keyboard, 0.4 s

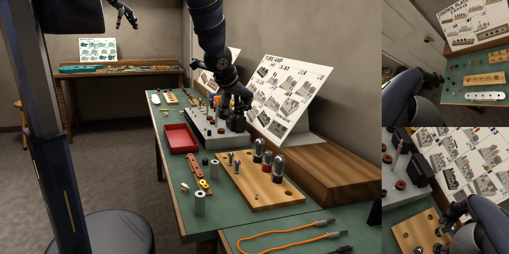R 133 267 722, 0 100 0, 71 0 70, 32, tips 15 23 124, 24 70 125, 7 70 125, -10 40 66, -21 39 59. L -354 -4 1445, 0 100 0, -72 0 -69, 96, tips 15 12 123, 21 -106 124, 4 -106 125, -13 -107 122, -28 -104 102. Base. Camera 450, 0 38 92, 100 0 0

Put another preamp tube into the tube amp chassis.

R> d2 f66 s12
